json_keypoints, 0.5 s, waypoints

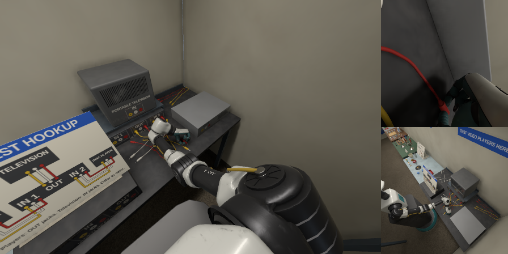R 459 -342 4, -57 -7 -82, 13 -99 -1, 1, tips 17 34 106, 18 57 107, 7 44 66, -10 40 59, -21 40 53. Base. Head -38 45. Camera 68 -53 670, 53 -43 -73, -62 -79 1
{"arm": {"points": [526.6, -333.1, 102.0, 457.2, -330.9, 3.6, 460.0, -352.2, 3.5], "thumb": [17.4, 34.0, 106.2], "index": [18.5, 57.2, 107.2], "middle": [6.6, 43.7, 65.8], "ring": [-9.8, 40.0, 58.8], "little": [-21.2, 39.6, 53.2]}, "base": [0.0, 0.0, 0.000], "head": [-0.667, 0.790]}

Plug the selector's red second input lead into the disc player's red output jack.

{"arm": {"points": [481.1, -338.0, 114.7, 412.1, -344.7, 16.2, 417.0, -364.6, 16.2], "thumb": [18.4, 38.0, 104.2], "index": [18.8, 52.0, 105.7], "middle": [6.6, 44.7, 64.1], "ring": [-9.8, 42.7, 56.5], "little": [-21.4, 41.1, 51.5]}, "base": [0.2, 0.1, 0.000]}
